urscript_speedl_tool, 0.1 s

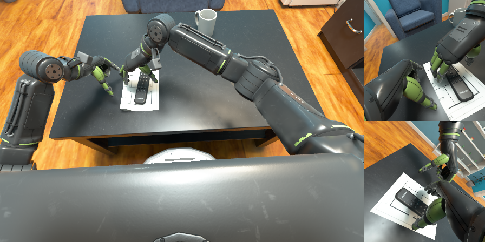R -159 476 379, 0 100 0, -100 0 -4, 96, tips 15 -10 124, 21 103 125, 4 100 126, -13 101 123, -27 98 105. L -256 465 374, 35 94 0, -1 0 -100, 72, tips 15 12 123, 15 -105 124, 6 -43 74, -10 -40 66, -21 -39 60. Camera 526, 0 92 40, 100 0 0

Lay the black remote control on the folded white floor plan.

speedl(in_tool([0.004, -0.091, -0.136, 0.00, 0.00, 0.00]), a=5) # right
rq_move(0) # right
set_thumb([0.000, 0.000, 0.000]) # right
set_index([0.001, 0.012, -0.001]) # right
set_middle([0.000, 0.000, 0.000]) # right
set_ring([0.000, 0.000, 0.000]) # right
set_little([0.000, 0.013, -0.006]) # right
speedl(in_tool([-0.043, -0.001, -0.137, 0.00, 0.00, 0.00]), a=5) # left
rq_move(65) # left
set_thumb([0.000, 0.000, 0.000]) # left
set_index([0.000, 0.000, 0.000]) # left
set_middle([0.000, 0.000, 0.000]) # left
set_ring([0.000, 0.000, 0.000]) # left
set_little([0.000, 0.000, 0.000]) # left
